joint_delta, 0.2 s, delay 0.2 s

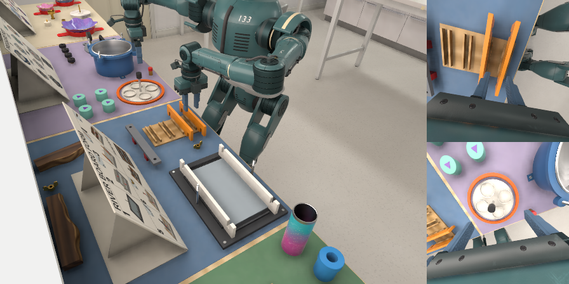R joints 90 84 -78 131 -82 99 -106, 317 -328 171, 0 0 -100, -44 -90 0, 110. L joints 92 21 -97 115 -91 84 -11, 348 24 97, 1 1 -100, -97 26 -1, 34. Torso joints 354. Base. Camera 1016 705 733, -58 -49 -65, -67 74 5

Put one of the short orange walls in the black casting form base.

R500501500500500500499500 L487470493502485492533500 B500500500
